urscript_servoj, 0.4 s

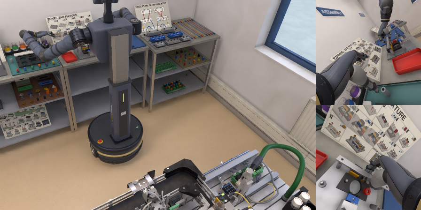R joints 88 16 -106 103 -135 76 -81, 527 19 93, 1 1 -100, 100 0 1, 12, tips 15 33 124, 23 60 125, 6 60 125, -10 43 56, -22 42 51. L joints 39 39 -6 63 102 -91 -76, 581 328 143, 15 -48 -86, -25 83 -50, 96, tips 15 12 123, 21 -106 124, 4 -106 125, -13 -107 122, -28 -104 102. Torso joints 730. Base. Camera -1597 701 1247, 61 -45 -65, -53 -84 8
servoj([1.5305, 0.2759, -1.8485, 1.8015, -2.3578, 1.3315, -1.4100]) # right
rq_move(222) # right
set_thumb([0.015, 0.033, 0.124]) # right
set_index([0.023, 0.060, 0.125]) # right
set_middle([0.006, 0.060, 0.125]) # right
set_ring([-0.010, 0.043, 0.056]) # right
set_little([-0.022, 0.042, 0.051]) # right
servoj([0.6721, 0.6889, -0.1036, 1.1010, 1.7796, -1.5945, -1.3268]) # left
rq_move(0) # left
set_thumb([0.015, 0.012, 0.123]) # left
set_index([0.021, -0.106, 0.124]) # left
set_middle([0.004, -0.106, 0.125]) # left
set_ring([-0.013, -0.107, 0.122]) # left
set_little([-0.028, -0.104, 0.102]) # left
set_torso([0.730])
set_base([0.000, 0.000, 0.0000])

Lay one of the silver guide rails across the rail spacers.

servoj([1.5279, 0.2747, -1.8503, 1.7990, -2.3607, 1.3294, -1.4095]) # right
rq_move(255) # right
set_thumb([0.017, 0.057, 0.114]) # right
set_index([0.021, 0.048, 0.121]) # right
set_middle([0.005, 0.049, 0.120]) # right
set_ring([-0.011, 0.043, 0.056]) # right
set_little([-0.021, 0.042, 0.051]) # right
set_base([0.000, 0.000, -0.0004])
